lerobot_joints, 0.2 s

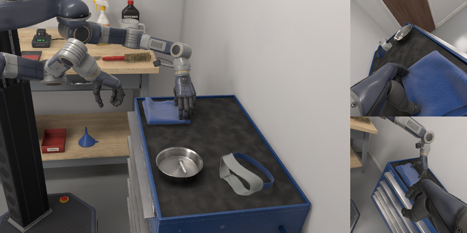R joints -80 68 60 108 -34 -115 -67, 366 82 128, 0 0 -100, 34 94 0, 29, tips 15 25 125, 21 68 125, 4 69 125, -12 69 121, -27 70 109. L joints 75 74 -82 84 96 -67 -40, 501 352 26, -1 0 -100, -73 69 0, 89, tips 15 6 124, 21 -99 125, 4 -98 125, -13 -94 122, -28 -94 107. Torso joints 625. Camera 1102 -682 740, -43 73 -53, 83 55 8
{"right_j1.pos": -80.0, "right_j2.pos": 68.1, "right_j3.pos": 60.3, "right_j4.pos": 108.5, "right_j5.pos": -33.7, "right_j6.pos": -115.2, "right_j7.pos": -66.8, "right_grip.pos": 30, "right_thumb_x.pos": 14.7, "right_thumb_y.pos": 24.9, "right_thumb_z.pos": 124.7, "right_index_x.pos": 21.1, "right_index_y.pos": 68.2, "right_index_z.pos": 125.1, "right_middle_x.pos": 3.7, "right_middle_y.pos": 68.8, "right_middle_z.pos": 125.3, "right_ring_x.pos": -12.4, "right_ring_y.pos": 68.6, "right_ring_z.pos": 121.4, "right_little_x.pos": -27.5, "right_little_y.pos": 70.5, "right_little_z.pos": 109.0, "left_j1.pos": 74.9, "left_j2.pos": 73.8, "left_j3.pos": -82.1, "left_j4.pos": 83.7, "left_j5.pos": 96.0, "left_j6.pos": -66.8, "left_j7.pos": -40.3, "left_grip.pos": 93, "left_thumb_x.pos": 15.0, "left_thumb_y.pos": 5.5, "left_thumb_z.pos": 123.6, "left_index_x.pos": 21.0, "left_index_y.pos": -98.9, "left_index_z.pos": 124.7, "left_middle_x.pos": 4.1, "left_middle_y.pos": -98.5, "left_middle_z.pos": 124.6, "left_ring_x.pos": -12.8, "left_ring_y.pos": -94.3, "left_ring_z.pos": 121.8, "left_little_x.pos": -27.7, "left_little_y.pos": -94.4, "left_little_z.pos": 107.3, "t1.pos": 625.5}

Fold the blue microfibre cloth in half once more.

{"right_j1.pos": -80.0, "right_j2.pos": 68.1, "right_j3.pos": 60.3, "right_j4.pos": 108.5, "right_j5.pos": -33.7, "right_j6.pos": -115.2, "right_j7.pos": -66.8, "right_grip.pos": 30, "right_thumb_x.pos": 15.0, "right_thumb_y.pos": 24.2, "right_thumb_z.pos": 124.3, "right_index_x.pos": 21.1, "right_index_y.pos": 68.8, "right_index_z.pos": 125.0, "right_middle_x.pos": 3.6, "right_middle_y.pos": 69.1, "right_middle_z.pos": 125.3, "right_ring_x.pos": -12.2, "right_ring_y.pos": 68.8, "right_ring_z.pos": 121.1, "right_little_x.pos": -27.6, "right_little_y.pos": 70.9, "right_little_z.pos": 109.1, "left_j1.pos": 75.4, "left_j2.pos": 73.7, "left_j3.pos": -82.1, "left_j4.pos": 83.8, "left_j5.pos": 96.1, "left_j6.pos": -67.0, "left_j7.pos": -40.7, "left_grip.pos": 78, "left_thumb_x.pos": 15.0, "left_thumb_y.pos": -8.5, "left_thumb_z.pos": 125.7, "left_index_x.pos": 21.0, "left_index_y.pos": -91.9, "left_index_z.pos": 126.7, "left_middle_x.pos": 4.1, "left_middle_y.pos": -94.5, "left_middle_z.pos": 125.6, "left_ring_x.pos": -12.8, "left_ring_y.pos": -91.3, "left_ring_z.pos": 121.8, "left_little_x.pos": -27.7, "left_little_y.pos": -92.4, "left_little_z.pos": 108.3, "t1.pos": 625.4}
